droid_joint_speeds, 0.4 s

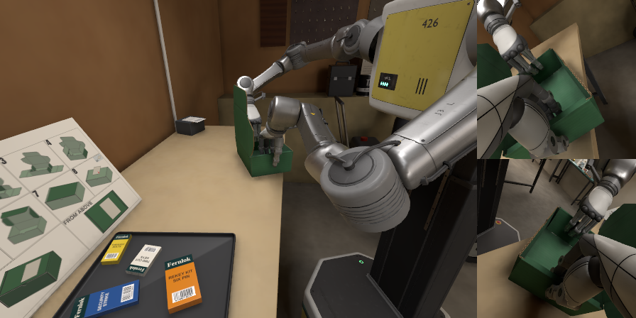R joints 15 84 -42 99 -59 60 86, 418 -392 909, 0 0 -100, -3 100 0, 3, tips 16 36 135, 25 55 136, 6 56 134, -11 57 131. L joints 54 16 -77 115 44 -62 19, 404 -190 900, 0 -1 -100, -6 100 -1, 25, tips 14 -25 133, 25 -66 135, 7 -67 135, -11 -66 131. Torso joints 784. Camera 636 527 1263, -14 -89 -43, -98 17 -4

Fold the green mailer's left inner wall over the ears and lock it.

[0.00, 0.00, 0.00, 0.00, 0.00, 0.00, 0.00, 1.00, 0.000, 0.000, 0.000, 0.000, 0.000, 0.000, 0.000, 0.000, 0.000, 0.000, 0.000, 0.000, 0.00, 0.03, 0.00, 0.03, 0.01, -0.02, 0.00, 0.97, 0.002, -0.017, -0.001, 0.000, 0.012, -0.001, 0.000, 0.016, 0.000, 0.000, 0.000, 0.000, 0.000]
